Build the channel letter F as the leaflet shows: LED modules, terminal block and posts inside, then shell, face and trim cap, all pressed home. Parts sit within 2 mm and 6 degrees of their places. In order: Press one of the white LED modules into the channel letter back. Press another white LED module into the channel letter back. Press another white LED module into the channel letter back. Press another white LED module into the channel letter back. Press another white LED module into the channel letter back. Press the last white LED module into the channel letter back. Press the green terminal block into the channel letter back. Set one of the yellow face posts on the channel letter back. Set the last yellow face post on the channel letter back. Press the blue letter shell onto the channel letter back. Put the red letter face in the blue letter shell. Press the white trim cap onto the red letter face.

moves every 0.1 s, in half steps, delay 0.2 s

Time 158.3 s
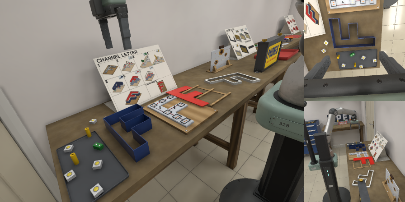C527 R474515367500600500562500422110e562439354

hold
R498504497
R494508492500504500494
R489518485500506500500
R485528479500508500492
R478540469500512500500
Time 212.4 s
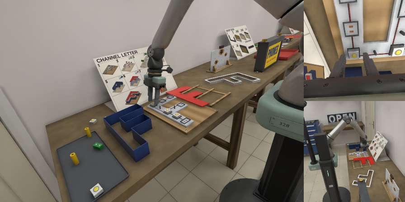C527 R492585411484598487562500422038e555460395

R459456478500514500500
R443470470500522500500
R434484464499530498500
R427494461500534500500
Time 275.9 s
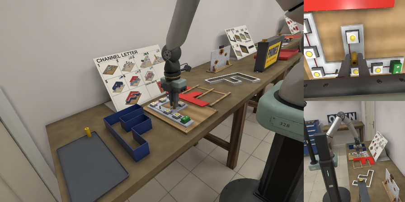C527 R516587399499600499563500422014e555449377

R500516500
R500512500
R500508500
R500504500
R500502500
R500500500
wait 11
R500498500
hold
hold
hold
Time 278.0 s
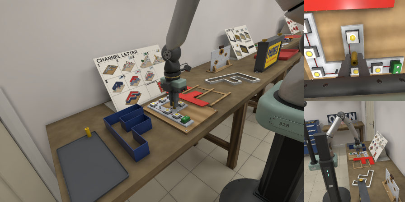C527 R516586399499600499563500422014e555449377

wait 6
R500502500
R500504500
hold
R500504500
hold
R500500500
hold
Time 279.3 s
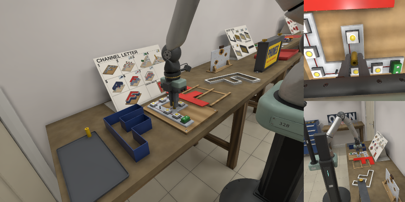C527 R516587399499600499563500422014e555449377

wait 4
R500500500500500500520
hold
hold
hold
R500498500
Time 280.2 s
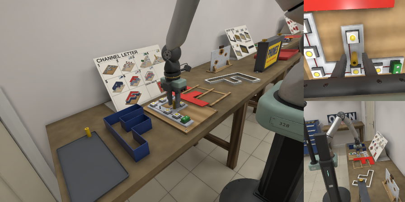C527 R516587399499600499563500422034e555449377

R500490500
R502480499
R502468499
R496456498
R478446494
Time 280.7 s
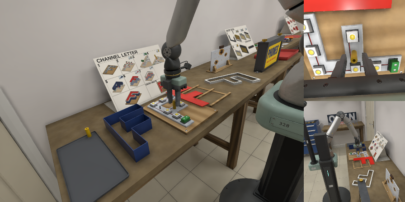C527 R516583399499600499563500422034e556448376

R459446488
R437464479
R421482473
R414494471500500497500
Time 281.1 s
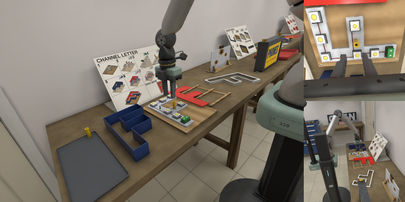C527 R510572397499600500563500422034e561443371

R414500471
R414502471
R414502471
R414502471
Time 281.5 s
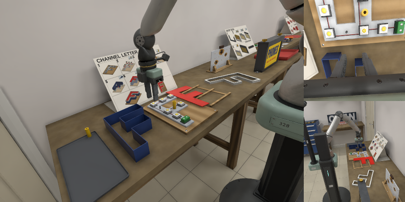C527 R493571391501600500563499422034e552448367

R416502472
R416500472
R413500469
R412500470
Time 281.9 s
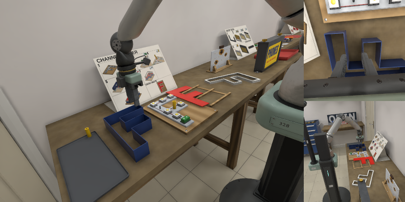C527 R472571384501600500563499422034e541456365

R413500472
R416500472
R416500472
R414502471
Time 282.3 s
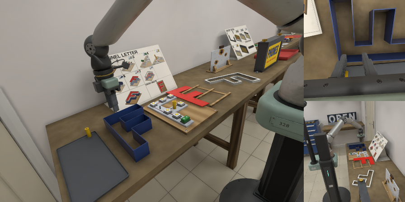C527 R455571378501600500563499422034e531467362

R416508472
R422518475
R436528480
R461538487501500502500
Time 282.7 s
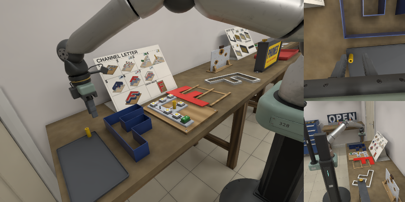C527 R434572371501600500563499422034e520485359

R482542496
R493534500
R497522500
R499510498
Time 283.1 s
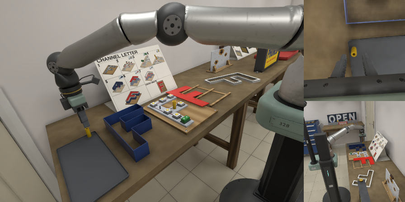C527 R426579368501600500563500422034e514504357

R500502500
hold
hold
R498504501
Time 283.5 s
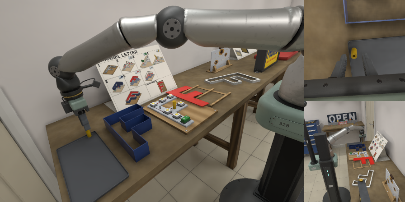C527 R426583368501600500563500422034e514505357

R498508501
R500514500
R500518500
R498522501
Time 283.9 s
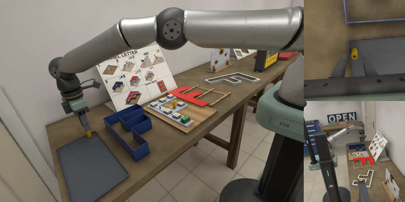C527 R426584368500600500563500422034e514506357

R498520501
R500516500
R500510500
hold
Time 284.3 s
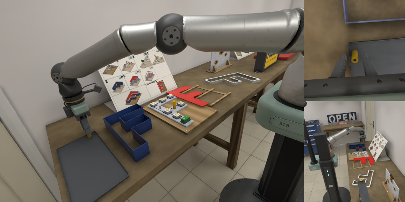C527 R426588368501600500563500422034e513509357

hold
R500500500500500500466
hold
hold
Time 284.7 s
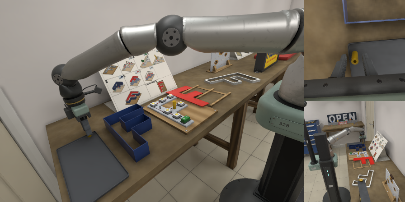C527 R426589368501600500563500422034e513510357

hold
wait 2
R500492500
R500480500
R500466500
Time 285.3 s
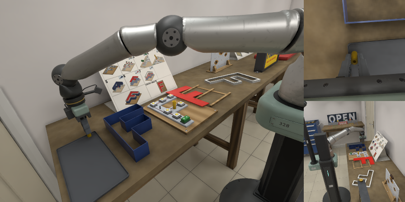C527 R426589368501600500563500422013e513510357

R503456500
R508442504
R519436509
R543446518
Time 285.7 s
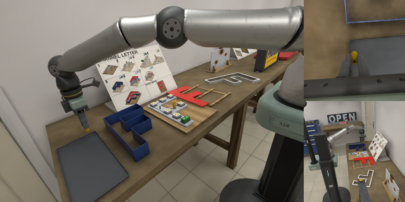C527 R426582368500600500563500422013e514505357

R566464529
R579482534
R582496534
R582500534
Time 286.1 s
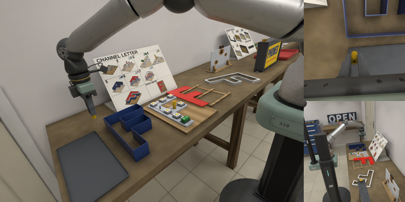C527 R435571373500600500563500422013e520485359

R583500536499502498500
R582500537
R580500535
R580500535
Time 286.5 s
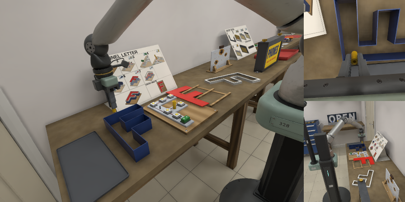C527 R456570382500600500562500421013e531468363

R583500536500500500500
R583500536
R580500535
R580500535
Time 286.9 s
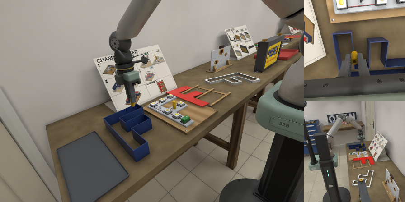C527 R472570389500600500562500421013e541457367

R582502537
R576510533
R566520529
R543532518
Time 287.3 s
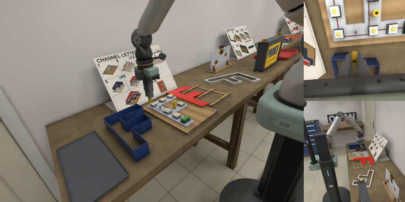C527 R492571398500600500562500421013e550450370

R523538508
R508534504
R501522502
R500510500
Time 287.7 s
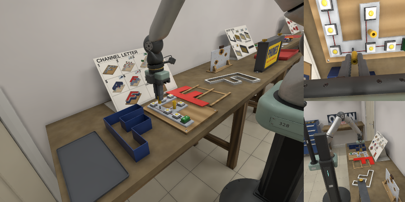C527 R500578401500600500562499421013e552449374

hold
hold
R497500502
R495502504500498500500
